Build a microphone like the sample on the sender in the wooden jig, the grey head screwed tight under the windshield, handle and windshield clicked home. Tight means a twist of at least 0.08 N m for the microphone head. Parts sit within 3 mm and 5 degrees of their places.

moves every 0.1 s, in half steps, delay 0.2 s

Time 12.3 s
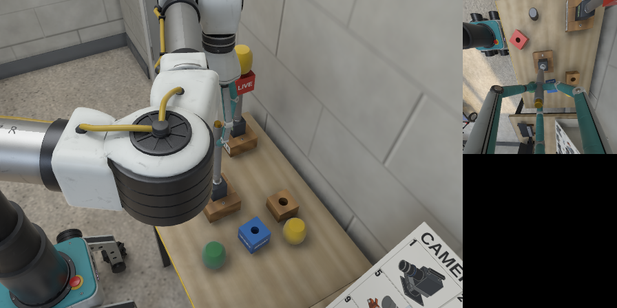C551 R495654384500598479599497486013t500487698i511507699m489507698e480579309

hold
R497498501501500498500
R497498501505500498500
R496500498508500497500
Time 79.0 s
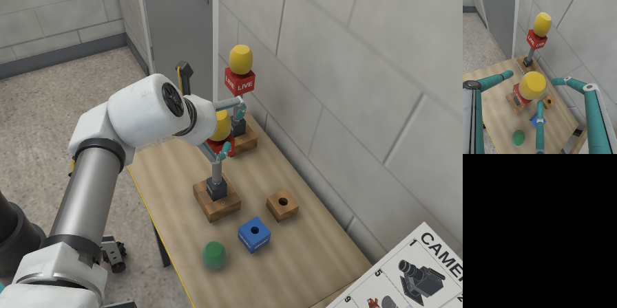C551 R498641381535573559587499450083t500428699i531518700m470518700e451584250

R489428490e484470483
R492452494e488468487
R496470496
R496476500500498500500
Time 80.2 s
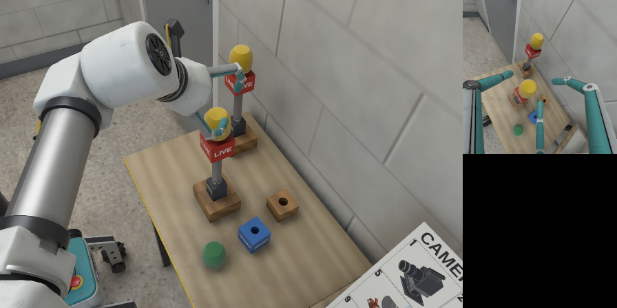C551 R496621378534573559587500451083t500428699i531518700m470518700e448576247

R492454494
R491454496
R490460497
R491466496
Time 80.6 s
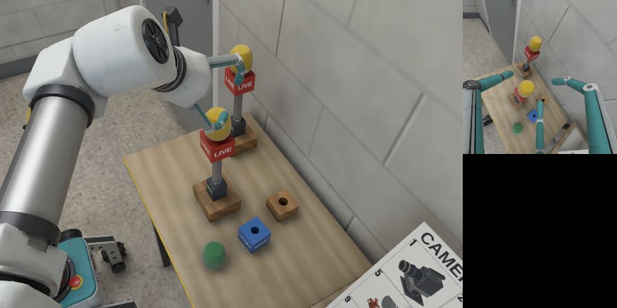C551 R496614376534573560587499451083t500428699i531518700m470518700e447574246

R492472494
R496478496
R496484498
Re491480496
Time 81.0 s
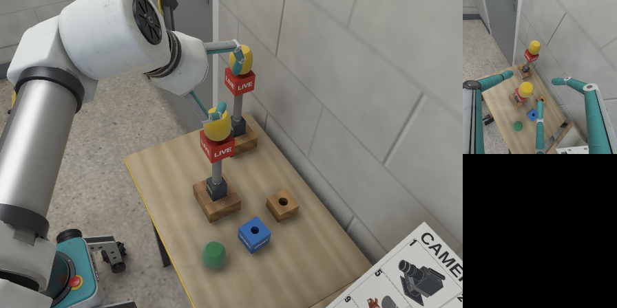C551 R495609375534573559587499451083t500428699i531518700m470518700e446573246

Re491482496
hold
hold
hold
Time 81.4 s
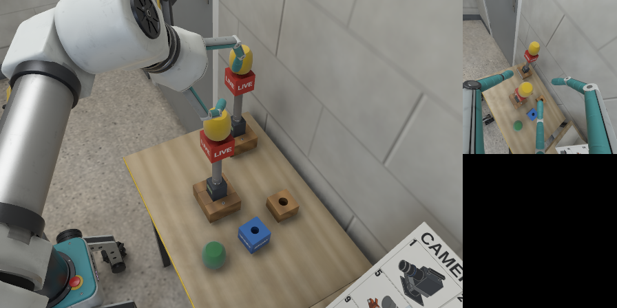C551 R495607375534573559587499451083t500428699i531518700m470518700e446573246

hold
hold
hold
hold
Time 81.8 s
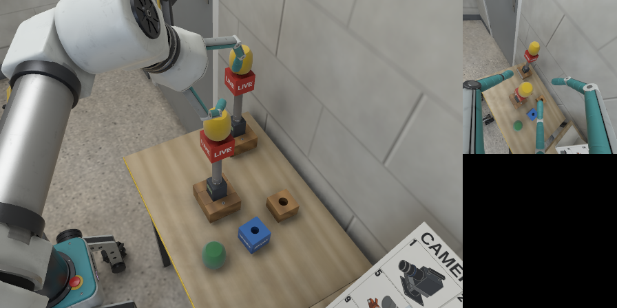C551 R495607375534573559587499451083t500428699i531518700m470518700e446573246

hold
hold
hold
hold
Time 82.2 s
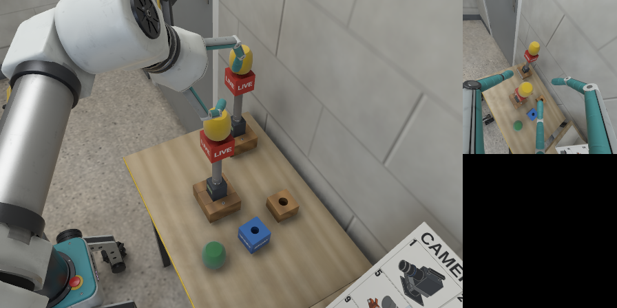C551 R495607375534573559587499451083t500428699i531518700m470518700e446573246

done
